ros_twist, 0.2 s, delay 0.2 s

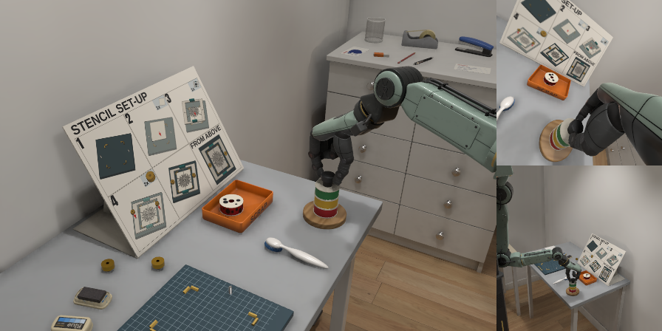R 398 -277 114, 0 1 -100, 80 -60 -1, 14, tips 19 33 148, 20 77 150, 9 54 76, -13 51 68. Camera 422 639 658, 15 -85 -50, -99 -17 0

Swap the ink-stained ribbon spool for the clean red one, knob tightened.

twist: {linear: {x: -0.003, y: 0.002, z: 0.004}, angular: {x: 0.01, y: -0.01, z: -0.95}}
gripper: {position: 0.000}
thumb: {thumb_x: 0.000, thumb_y: 0.010, thumb_z: 0.000}
index: {index_x: 0.000, index_y: -0.014, index_z: -0.005}
middle: {middle_x: 0.000, middle_y: 0.000, middle_z: 0.000}
ring: {ring_x: 0.000, ring_y: 0.000, ring_z: 0.000}
